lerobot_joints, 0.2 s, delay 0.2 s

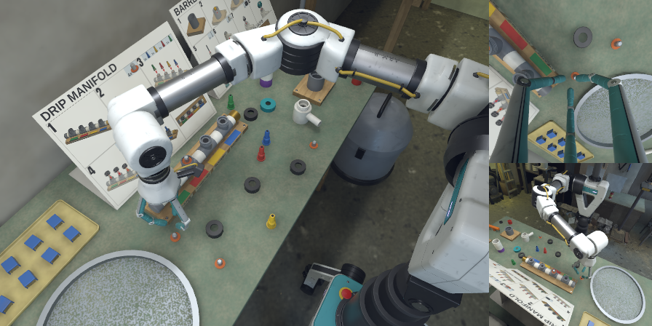R joints 100 -2 -99 64 -82 84 134, 553 176 69, 0 0 -100, -35 93 0, 25, tips 0 -18 199, 16 10 199, -17 10 199. Torso joints 279. Base. Camera 223 403 827, 29 -49 -82, -85 -52 1
{"j1.pos": 100.4, "j2.pos": -1.8, "j3.pos": -98.8, "j4.pos": 64.0, "j5.pos": -81.8, "j6.pos": 84.3, "j7.pos": 134.2, "grip.pos": 14, "thumb_x.pos": 0.0, "thumb_y.pos": -18.4, "thumb_z.pos": 199.1, "index_x.pos": 16.3, "index_y.pos": 9.7, "index_z.pos": 199.3, "middle_x.pos": -16.7, "middle_y.pos": 9.6, "middle_z.pos": 199.5, "t1.pos": 278.8, "forward.pos": 0.0, "left.pos": 0.0, "turn_left.pos": 0.0}

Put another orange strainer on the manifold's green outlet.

{"j1.pos": 98.6, "j2.pos": -3.5, "j3.pos": -99.7, "j4.pos": 63.3, "j5.pos": -83.0, "j6.pos": 82.4, "j7.pos": 136.6, "grip.pos": 14, "thumb_x.pos": 0.0, "thumb_y.pos": -18.8, "thumb_z.pos": 199.1, "index_x.pos": 17.0, "index_y.pos": 10.2, "index_z.pos": 199.3, "middle_x.pos": -16.8, "middle_y.pos": 9.5, "middle_z.pos": 199.4, "t1.pos": 278.8, "forward.pos": 0.0, "left.pos": 0.1, "turn_left.pos": 0.0}
